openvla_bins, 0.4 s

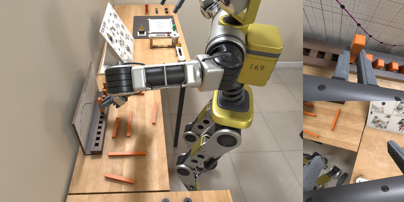R 84 -463 1054, -51 78 37, -47 -61 63, 110. L -220 16 979, -79 46 41, -3 -69 72, 13. Base. Camera 769, 0 -72 -69

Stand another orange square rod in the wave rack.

128 128 128 128 128 128 255 128 132 132 128 128 128 0 128 128 128
